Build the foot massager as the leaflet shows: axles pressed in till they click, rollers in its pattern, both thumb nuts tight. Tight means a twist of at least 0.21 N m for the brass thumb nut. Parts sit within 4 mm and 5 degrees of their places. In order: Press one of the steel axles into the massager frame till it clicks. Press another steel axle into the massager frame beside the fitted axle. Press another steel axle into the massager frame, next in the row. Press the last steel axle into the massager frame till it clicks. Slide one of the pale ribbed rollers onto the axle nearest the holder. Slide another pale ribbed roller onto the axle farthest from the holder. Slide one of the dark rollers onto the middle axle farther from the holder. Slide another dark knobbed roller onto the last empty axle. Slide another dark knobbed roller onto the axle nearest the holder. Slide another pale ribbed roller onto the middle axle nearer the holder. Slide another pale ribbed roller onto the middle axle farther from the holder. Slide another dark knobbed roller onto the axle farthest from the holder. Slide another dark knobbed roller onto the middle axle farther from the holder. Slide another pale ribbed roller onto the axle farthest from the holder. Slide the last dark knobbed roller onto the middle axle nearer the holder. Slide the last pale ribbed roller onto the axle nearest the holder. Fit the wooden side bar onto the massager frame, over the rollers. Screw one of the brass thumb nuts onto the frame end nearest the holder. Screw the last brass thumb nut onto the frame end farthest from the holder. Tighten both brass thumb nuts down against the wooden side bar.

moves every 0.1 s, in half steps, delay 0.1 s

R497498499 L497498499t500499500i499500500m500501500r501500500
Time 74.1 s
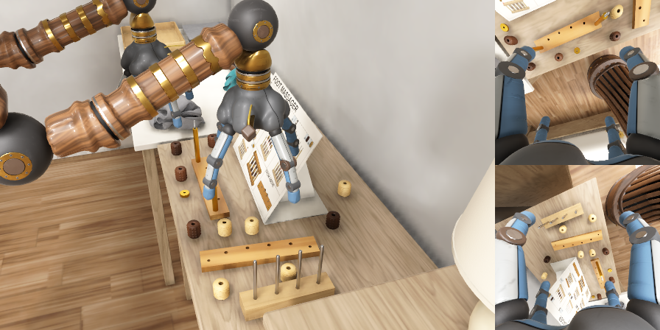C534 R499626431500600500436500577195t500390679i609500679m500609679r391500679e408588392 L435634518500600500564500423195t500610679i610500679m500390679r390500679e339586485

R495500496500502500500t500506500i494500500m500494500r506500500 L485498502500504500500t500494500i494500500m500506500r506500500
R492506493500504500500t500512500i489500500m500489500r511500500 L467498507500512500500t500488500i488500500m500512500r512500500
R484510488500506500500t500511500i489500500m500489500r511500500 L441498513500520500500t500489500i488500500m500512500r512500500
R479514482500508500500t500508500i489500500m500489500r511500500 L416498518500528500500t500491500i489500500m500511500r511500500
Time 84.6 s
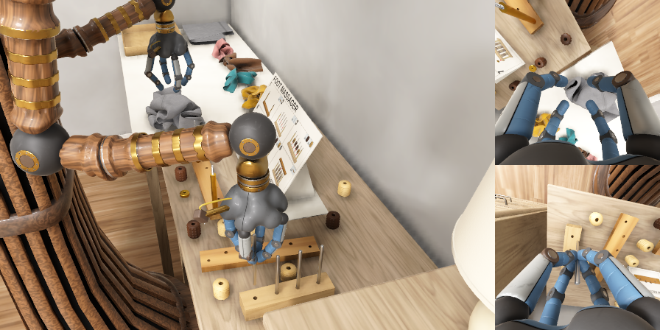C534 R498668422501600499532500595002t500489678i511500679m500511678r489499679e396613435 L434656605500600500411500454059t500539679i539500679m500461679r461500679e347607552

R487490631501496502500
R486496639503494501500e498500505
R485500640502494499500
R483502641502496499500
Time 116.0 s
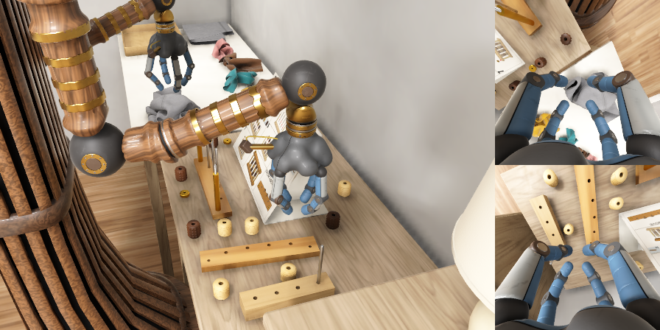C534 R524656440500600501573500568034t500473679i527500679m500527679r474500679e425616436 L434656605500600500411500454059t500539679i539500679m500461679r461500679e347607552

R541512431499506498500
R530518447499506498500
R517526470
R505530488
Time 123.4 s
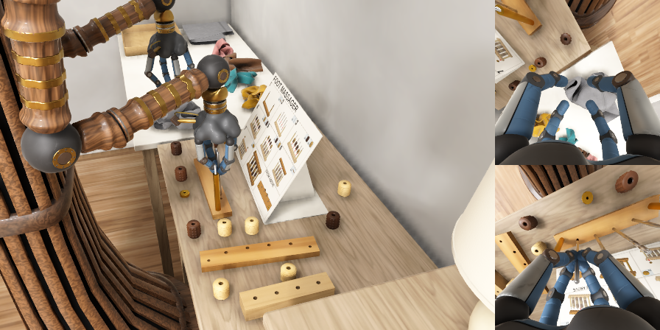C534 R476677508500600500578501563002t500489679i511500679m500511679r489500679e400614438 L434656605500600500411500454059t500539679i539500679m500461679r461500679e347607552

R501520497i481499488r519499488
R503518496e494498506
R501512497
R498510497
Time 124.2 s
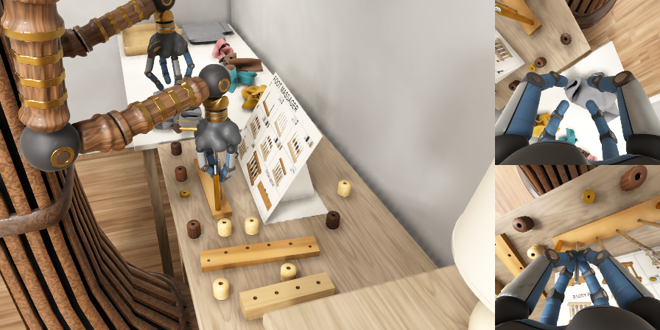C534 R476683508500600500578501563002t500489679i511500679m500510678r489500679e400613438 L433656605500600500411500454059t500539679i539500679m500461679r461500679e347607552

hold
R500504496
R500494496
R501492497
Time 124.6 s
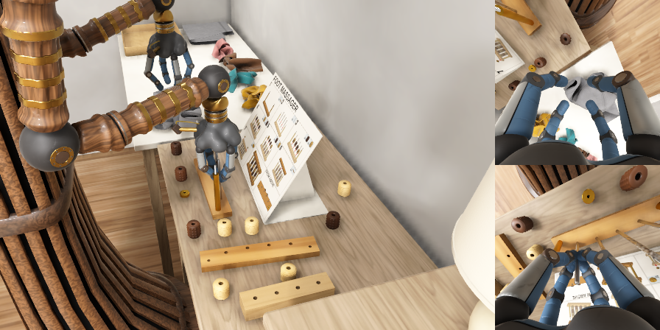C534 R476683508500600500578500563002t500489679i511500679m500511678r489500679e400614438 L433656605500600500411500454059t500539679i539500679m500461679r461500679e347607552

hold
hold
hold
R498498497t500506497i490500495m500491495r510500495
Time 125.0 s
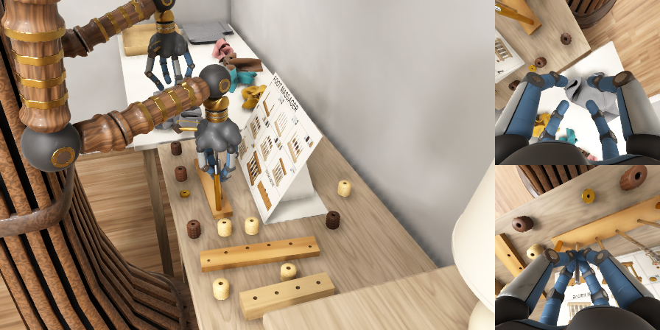C534 R477683508500600499578501563002t500489679i511500679m500511678r489500679e400614438 L434656605500600500411500454059t500539679i539500679m500461679r461500679e347607552

R498500497t500501500i499500500m500499500r501500500
R499498498t500499500i501500500m500501500r499500500
R499498498t500499499i501500499m500501499r499500499
R499496498t500498499i502500499m500502499r498500499
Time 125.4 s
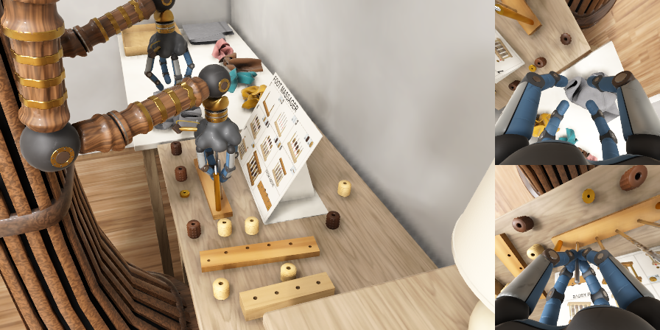C534 R476683508500600500578501563005t500487680i512500680m500512679r487500680e400614438 L434656605500600500411500454059t500539679i539500679m500461679r461500679e347607552

R498492497t500498499i502500499m500503499r498500499
R498478497t500491500i510500500m500509500r491500500
R498460497t500487500i514500500m500513501r487500500
R499438498t500484500i517500500m500517501r483500500
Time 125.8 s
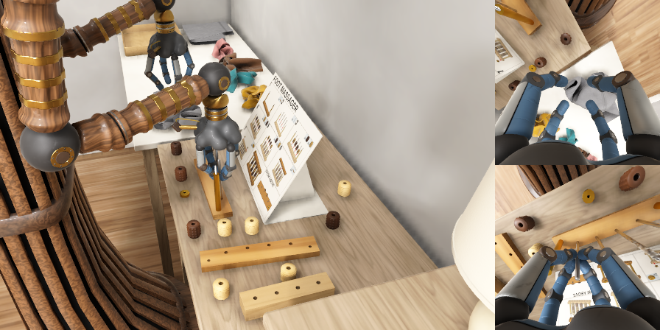C534 R476681508500600500578500563013t500483679i515500679m500516678r484500679e400614438 L434656605500600500411500454059t500539679i539500679m500461679r461500679e347607552

R500424496501500502500t500483500i518500500m500518501r482500500
R500426484501498502500i514500500m500514500r486500500
R502438467500496500500t500493500
R505458447498494501500
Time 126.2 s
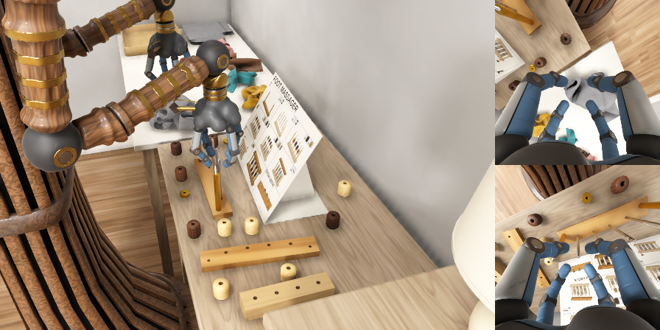C534 R477666507500600500577500563052t500463679i535500679m500535679r465500678e401614438 L434656605500600500411500454059t500539679i539500679m500461679r461500679e347607552

R506476430498490501500
R508494417500488500500
R507510411500490500500
R508532420499490498500
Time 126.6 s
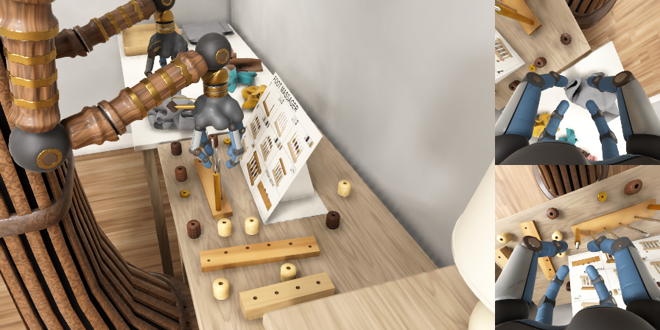C534 R478660493500600501573500569058t500461679i539500679m500539679r461500679e394612436 L434656605500600500411500454059t500539679i539500679m500461679r461500679e347607552

R507552434497492499500
R504572450497494499500
R503586464499496498500
R502590478499498498500e485496502
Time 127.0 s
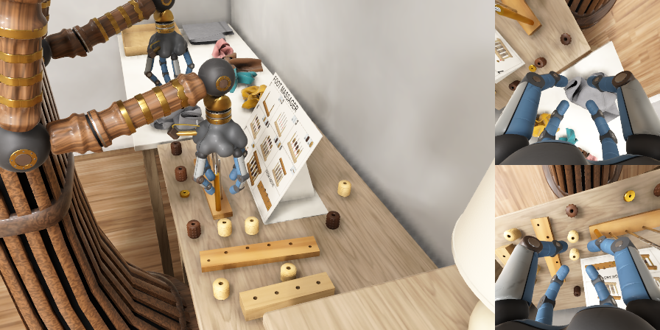C534 R480673477499600501568500573059t500461679i539500679m500539679r461500679e386610433 L433656605500600500411500454059t500539679i539500679m500461679r461500679e347607552

R500584488
R499564494 L499498498
R499544498
R497522499
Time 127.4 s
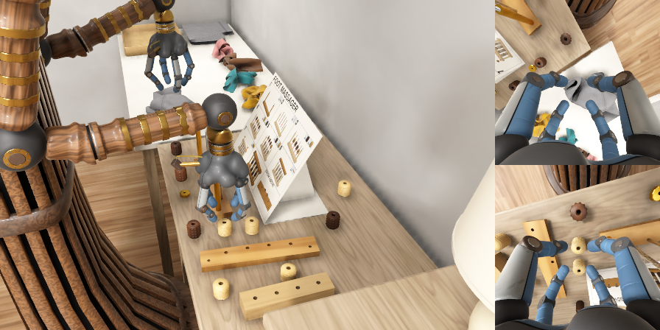C534 R480689475500600500568500574059t500461679i539500679m500539679r461500679e386610434 L434656605500600500411500454059t500539679i539500679m500461679r461500679e347607552

R497508499
hold
hold
hold
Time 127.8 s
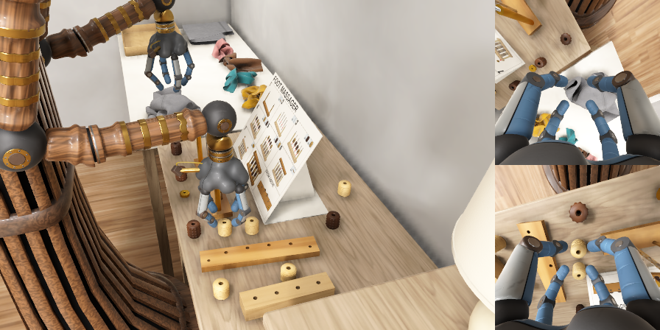C534 R480691475500600500568500574059t500461679i539500679m500539679r461500679e386610434 L434656605500600500411500454059t500539679i539500679m500461679r461500679e347607552

R498508501500498500500t500505500i495500500m500496500r504500500
R497516504
R498522501t500505500m500495500r504500500
R499526498t500505500i495500500m500495500r504500500
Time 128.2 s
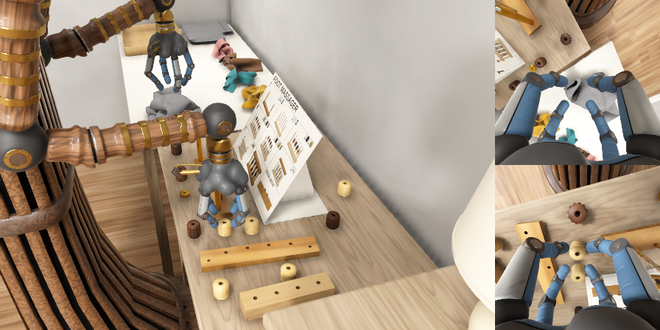C534 R480695476500600500567500574050t500466679i535500679m500535679r464500679e386610434 L434656605500600500411500454059t500539679i539500679m500461679r461500679e347607552

R499524498t500504500i495500500m500495500r504500500
R499518498t500505500i495500500m500495500r504500500
R500510500t500505500i495500500m500495500r505500500
R500504500t500505500i495500500m500495500r504500500
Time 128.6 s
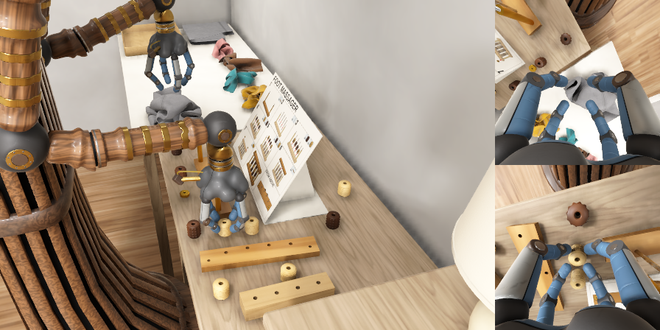C534 R480699476500600500567500574038t500472679i530500679m500529679r469500679e387610434 L434656605500600500411500454059t500539679i539500679m500461679r461500679e347607552

R499502498t500505500i495500500m500495500r505500500
Rt500505500i495500500m500495500r505500500
Rt500499500i500500499m500500499r505500500
Rt500504497i493500496m500493496r506500497
R499502498t500509495i486500493m500486493r512500494
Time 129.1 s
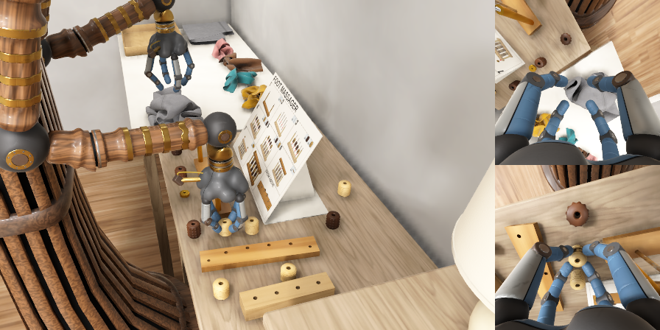C534 R480699476500600500567500574034t500474679i527500679m500528679r473500680e387610434 L433656605500600500411500454059t500539679i539500679m500461679r461500679e347607552

hold
Rr511500494
hold
hold
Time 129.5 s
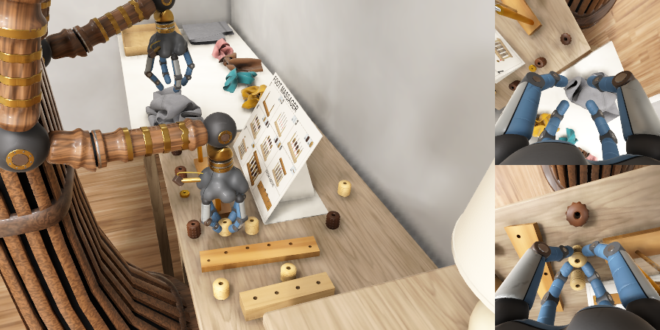C534 R480699476500600500567500574031t500475678i526500678m500526679r474500679e387610434 L434656605500600500411500454059t500539679i539500679m500461679r461500679e347607552

R499484498
R499466498
R499460498
R499458498t500509496m501486494r512500494
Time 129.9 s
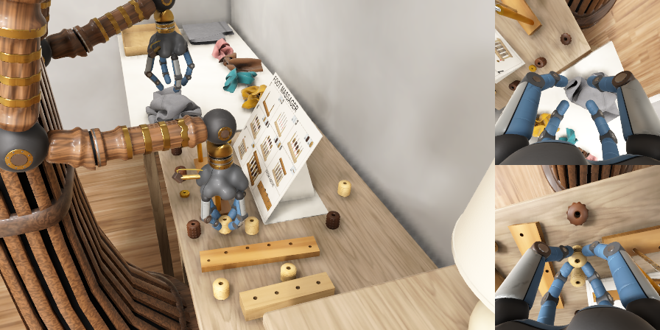C534 R480695476500600500567500574031t500475678i526500678m500526679r473500678e386610434 L434656605500600500411500454059t500539679i539500679m500461679r461500679e347607552

R499458498t500508496m501487494
R497458499t500509496
R497458499t500510495i485501493m501485493r514500493
R500458500t500509496i487501494m501486494r512500494
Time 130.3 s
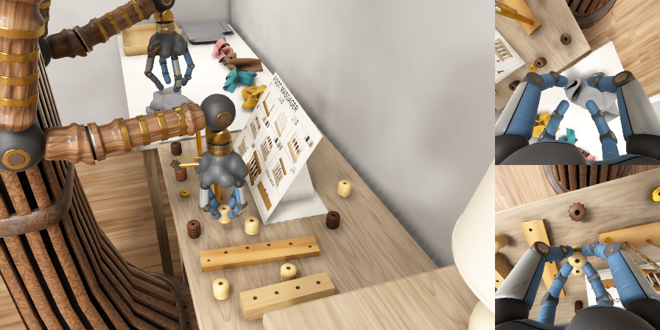C534 R480686476500600500567500574031t500475678i526500679m500526679r474500678e385610433 L434656605500600500411500454059t500539679i539500679m500461679r461500679e347607552

R500458500i485501493m501485493r514500494
R498458501t500511495i483501492m501483492r515500493
R499460503t500510495i485500493m501485492r514500493
R500458504t500508496i487500494m501486494r512500494
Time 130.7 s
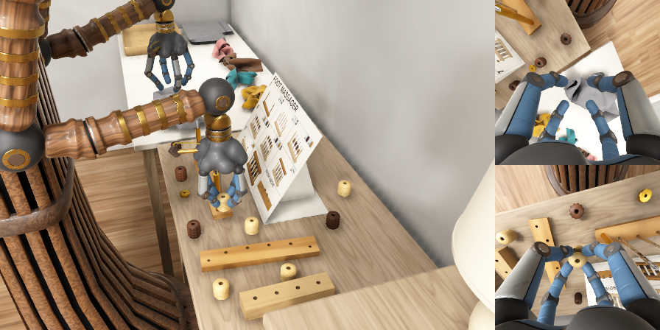C534 R480677477500600500567500574031t500476678i526500679m500526679r474500678e385610433 L434656605500600500411500454059t500539679i539500679m500461679r461500679e347607552

R498458505i488501494m501487494r511500494
R498460508i487501494r512500494e505502509
R497460511t500510495i485501493m501484492r514500493
R497460511t500508496i488501494m501487494r511500495
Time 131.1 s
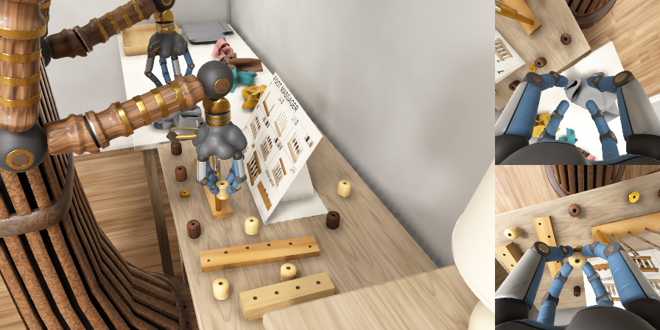C534 R480668478500600500567500574031t500476678i526500679m500526679r474500678e386610434 L434656605500600500411500454059t500539679i539500679m500461679r461500679e347607552

R497462515
R499464519t500509496i486501493m501485493r513500494
R497468523t500508496i488501494m501487494r511500495
R495472528
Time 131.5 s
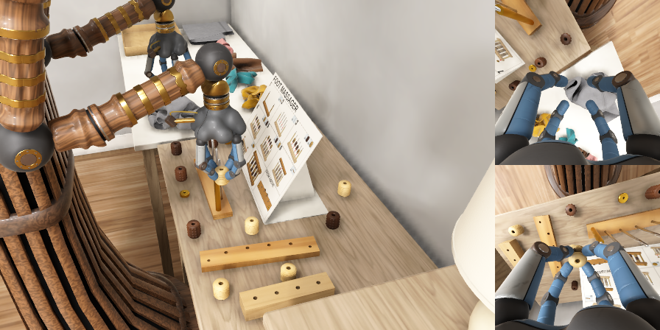C534 R479659482500600500567500574031t500476678i526500679m500526679r474500678e389611435 L434656605500600500411500454059t500539679i539500679m500461679r461500679e347607552

R495476532
R495484535
R494492538
R495496540
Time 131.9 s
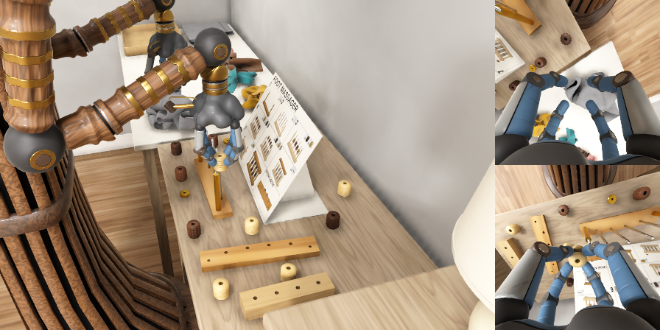C534 R478654491500600500567500574031t500476678i526500679m500526679r473500678e396613436 L434656605500600500411500454059t500539679i539500679m500461679r461500679e347607552

R495498540
R493500541
R493500541
R494500538
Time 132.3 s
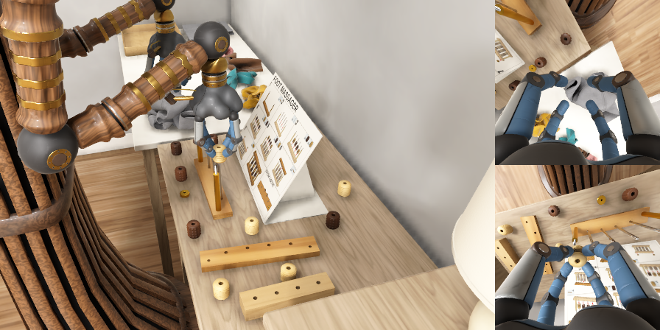C534 R477654500500600499567500574031t500476678i526500679m500526679r473500678e401614437 L434656605500600500411500454059t500539679i539500679m500461679r461500679e347607552

R495504535r511501495
R496508530
R495510516
R497510504
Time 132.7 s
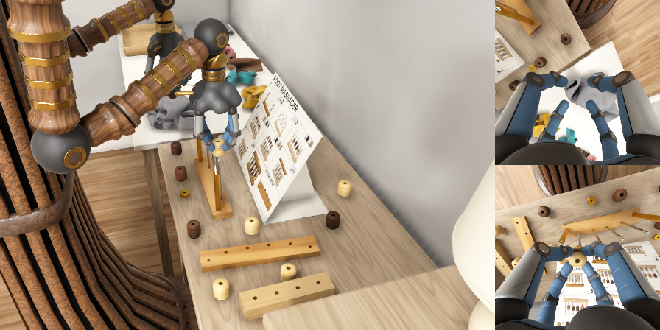C534 R477655507500600499567501574031t500476678i526500679m500526679r473500678e405615438 L434656605500600500411500454059t500539679i539500679m500461679r461500679e347607552

hold
R498502497
hold
hold
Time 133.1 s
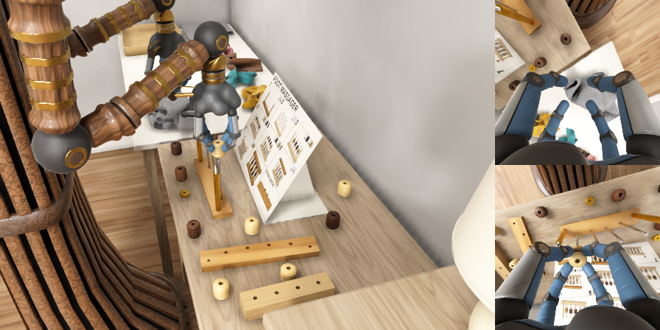C534 R476657508500600500567500574031t500476678i526500679m500526679r473500678e405615438 L434656605500600500411500454059t500539679i539500679m500461679r461500679e347607552

hold
R498510497
R498522497
R498522497
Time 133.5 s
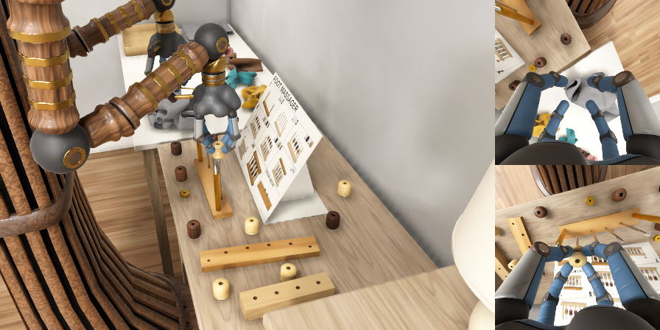C534 R476659508500600500567500574031t500476678i526500679m500526679r473500678e405614438 L434656605500600500411500454059t500539679i539500679m500461679r461500679e347607552

R498520497
R496536497
R498554497
R498570497i487501494m502486493r512500494
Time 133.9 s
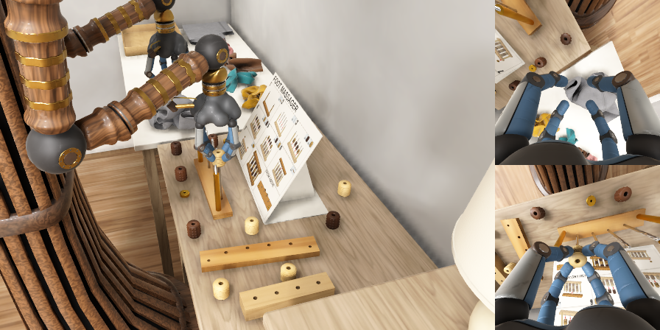C534 R476666508500600500567500574031t500476678i526500679m500526679r473500678e403614437 L434656605500600500411500454059t500539679i539500679m500461679r461500679e347607552

R499582498t500509495i485501493m502484492r514500493
R499586498t500511495i484501492m501482491r516500492
R499582498i483502492
R499570498i483502491
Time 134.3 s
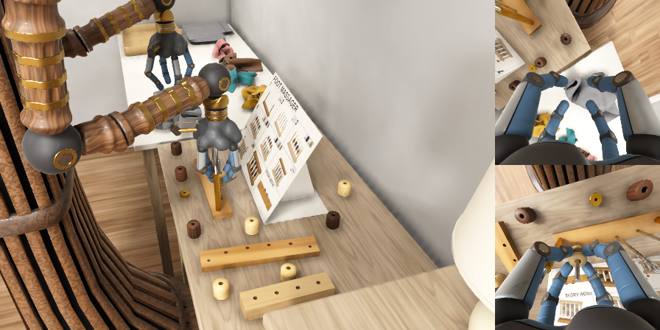C534 R476685508499600499567501574031t500476678i526500679m500526679r474500678e401614437 L434656605500600500411500454059t500539679i539500679m500461679r461500679e347607552

R499552498t500511494
R496526497e491498505
hold
R499500498t500509495i486501493m502484492r514501493
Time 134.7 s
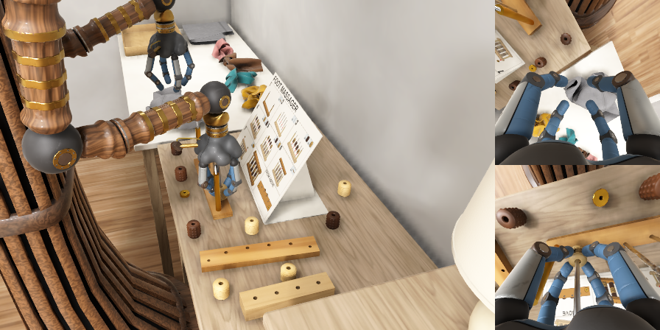C534 R476694508500600500567500574031t500476678i525500678m500526679r474500678e401614437 L434656605500600500411500454059t500539679i539500679m500461679r461500679e347607552

Rt500507497i488501495m502487494r511501495
Rt500505497i491501496m501490495r508500496
R499498498t500502499i497501499m500497499r503500499
R499496498t500500499i500500499m500501500r499500500
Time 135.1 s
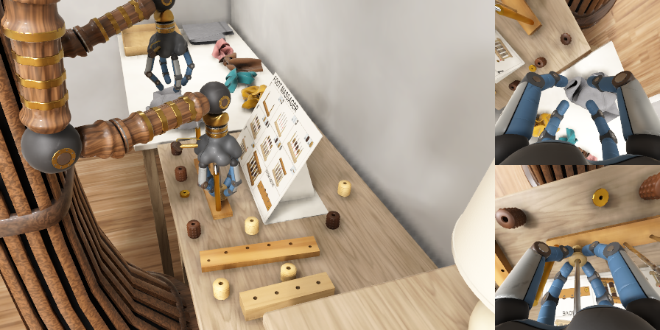C534 R476694508500600500567500574032t500475678i526500679m500526679r473500678e401614437 L434656605500600500411500454059t500539679i539500679m500461679r461500679e347607552

R499498498t500499500i501500500m500501500r499500500
Rt500499500i501500500m500502500r499500500
Rt500498500i502500500m500502500r498500500
R499494498t500494500i506500500m500505500r494500500
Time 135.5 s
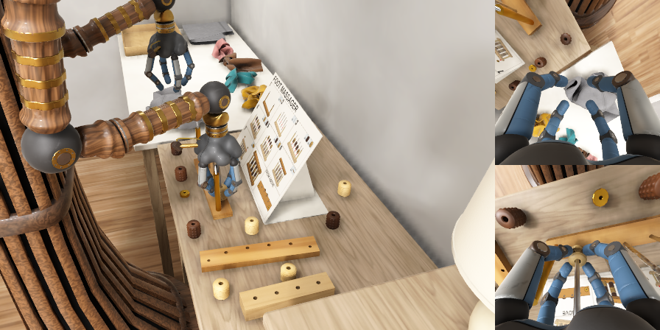C534 R476694508500600500567500574036t500473678i528500679m500529679r471500679e401614437 L434656605500600500411500454059t500539679i539500679m500461679r461500679e347607552

R499478498t500488500i511500500m500510500r489500500
R498458497r491500500
R498432497
R498412497i503500500m500503500
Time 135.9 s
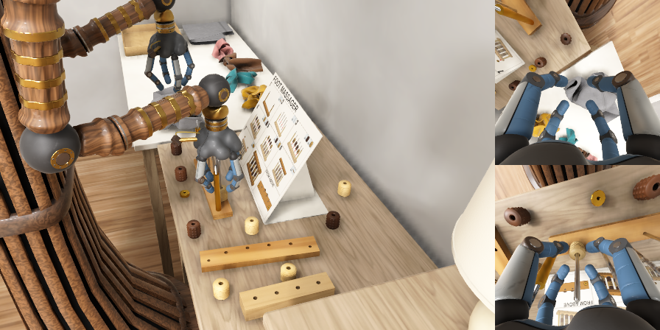C534 R476685508500600500567500574057t500462678i538500679m500538679r461500679e400614437 L434656605500600500411500454059t500539679i539500679m500461679r461500679e347607552

R499402498
R501404497
R504422491500498500500
R509442483501492502500
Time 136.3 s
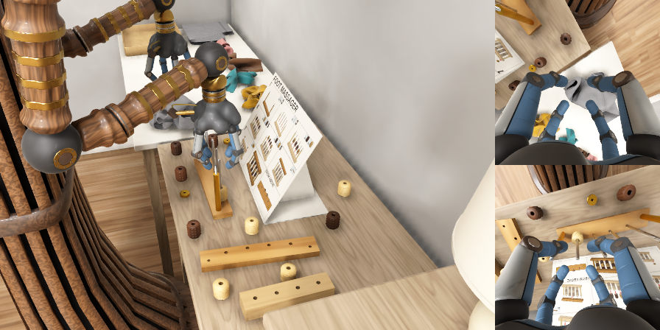C534 R477665507501600501567499575058t500461678i539500679m500539679r461500679e401614437 L434656605500600500411500454059t500539679i539500679m500461679r461500679e347607552

R525464463499484503500
R542482440498478501500
R552496425500472500500
R557508417500468500500
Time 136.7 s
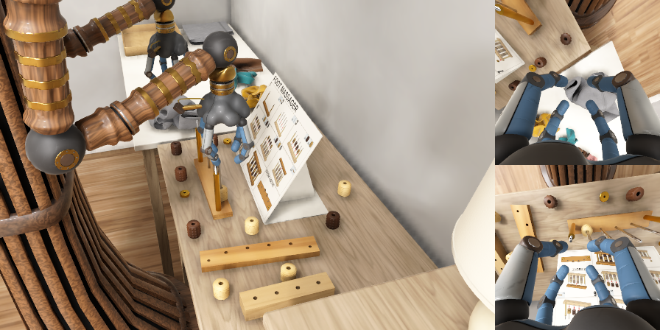C534 R483660498500600501556499583059t500461678i539500679m500539679r461500679e403614437 L434656605500600500411500454059t500539679i539500679m500461679r461500679e347607552

R554526421497468499500
R549542431497472499500
R539564446499480498500
R529582458499486498500
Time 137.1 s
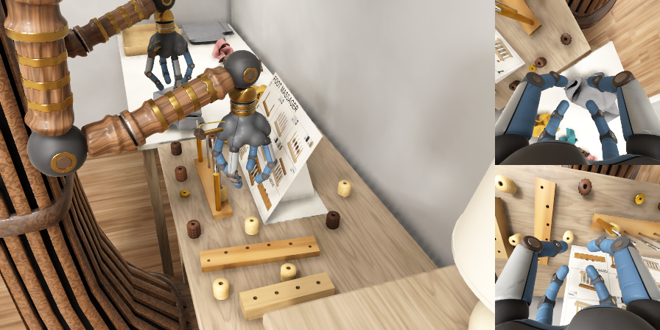C534 R496670481499600501534500594059t500461678i539500679m500539679r461500679e404614435 L434656605500600500411500454059t500539679i539500679m500461679r461500679e347607552

R517590472499490498500
R508586486501494497500
R502568495
R497548499
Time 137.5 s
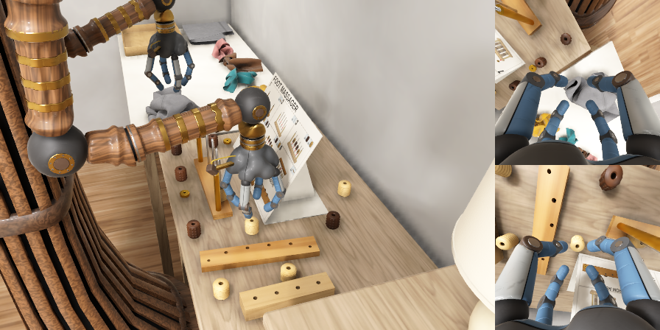C534 R499687477499600501529500596059t500461678i539500679m500539679r461500679e404614435 L434656605500600500411500454059t500539679i539500679m500461679r461500679e347607552

R496526500499500498500
R497508499
hold
hold
hold
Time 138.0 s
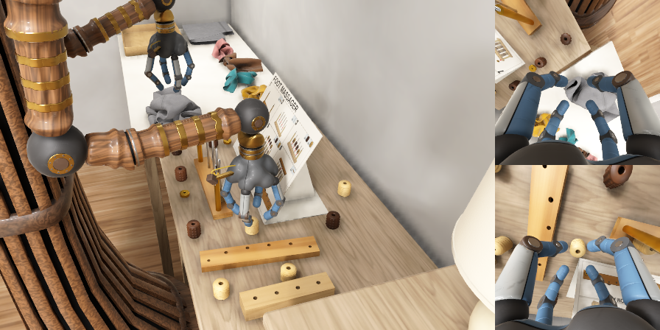C534 R499691477500600500529500596059t500461678i539500679m500539679r461500679e404614435 L434656605500600500411500454059t500539679i539500679m500461679r461500679e347607552

R496508500t500504500i495500500m500494500r504500500
R495516498
R495522498t500504500i495500500m500494500r505500500
R497526499t500504500i495500500m500494500r505500500e498500508
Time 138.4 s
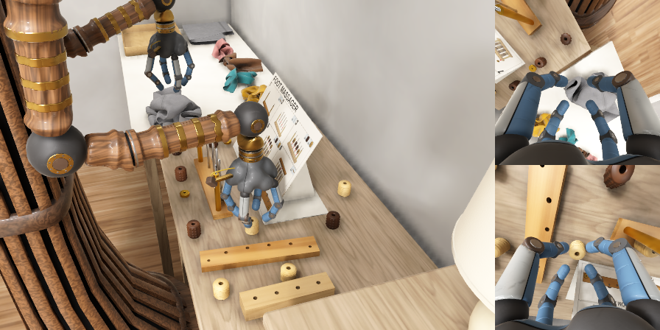C534 R498694477500600500529500596050t500465678i535500679m500535679r464500679e404614435 L434656605500600500411500454059t500539679i539500679m500461679r461500679e347607552

R499524498t500504500i495500500m500494500r505500500
R498516497500502500500t500504500i495500500m500494500r505500500
R499510498t500504501i495500500m500494500r505500500
R499506498t500504501i495500500m500494500r505500500
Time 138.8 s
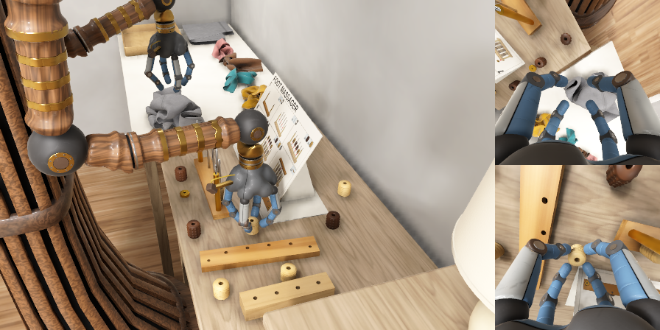C534 R498699477500600500530500595039t500469679i530500679m500528679r469500679e404614436 L434656605500600500411500454059t500539679i539500679m500461679r461500679e347607552

Rt500505500i494500500m500494500r505500500
Rt500501499i494500500m500499499r505500500
Rt500504498i497500498m500494497r503500498
Rt500508496i491500495m500487494r509500495
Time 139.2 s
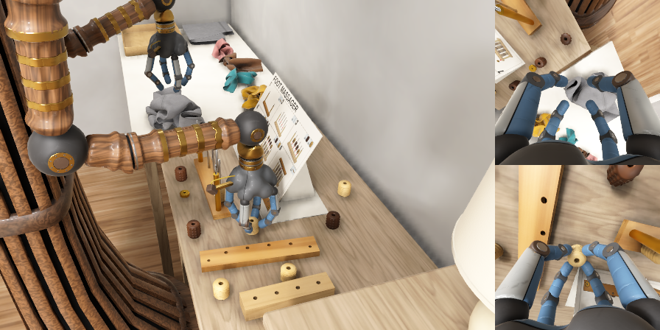C534 R498699477500600500530500595035t500471679i526500680m500526680r473500680e404614436 L434656605500600500411500454059t500539679i539500679m500461679r461500679e347607552

R499500498t500513494i484500491m500481491r515500492
R499496498t500514493i482500490m500480489r517501491
R499478498i483500491m500481490
R497456499t500513494
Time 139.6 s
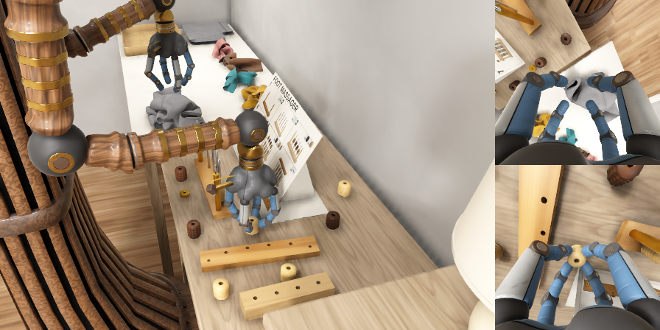C534 R498698477500600500530500595032t500473679i525500678m500524679r474499678e404614436 L434656605500600500411500454059t500539679i539500679m500461679r461500679e347607552

R496428505
R492408511
R488402523
R481404536
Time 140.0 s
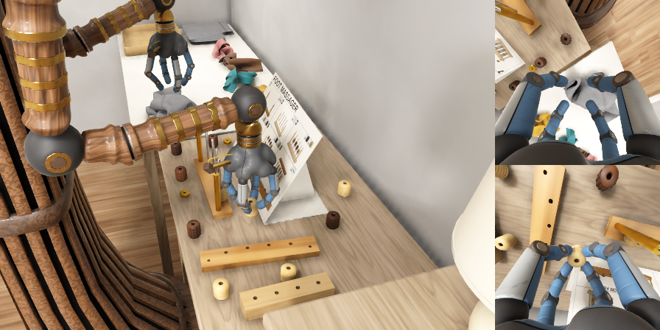C534 R497679480501600500530500595032t500473679i525500678m500524679r474499678e403614435 L434656605500600500411500454059t500539679i539500679m500461679r461500679e347607552

R474414551
R467424567
R462440579
R458454588
